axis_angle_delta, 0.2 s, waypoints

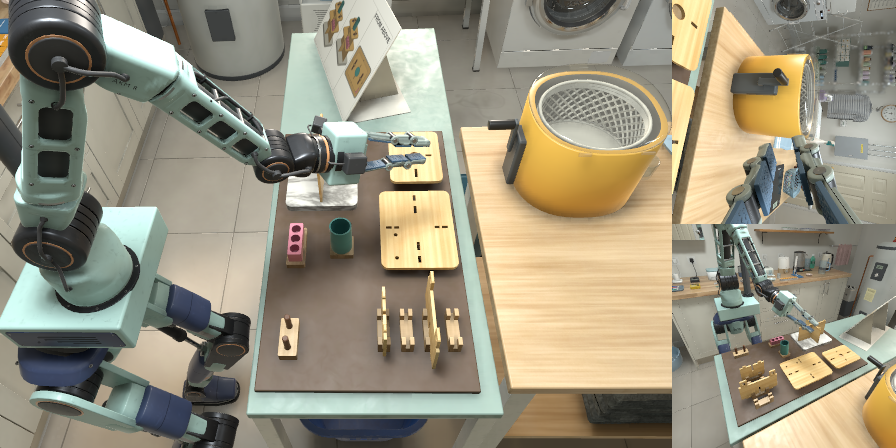R 609 211 277, 88 35 -32, 18 36 91, 22. Base. Camera 515 -478 953, -6 61 -79, 100 3 -5

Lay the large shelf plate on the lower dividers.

position: -1.7 -2.5 -4.3; rotation: 0.83 -0.13 -0.54 6.0
base: 0.0 0.0 0.0
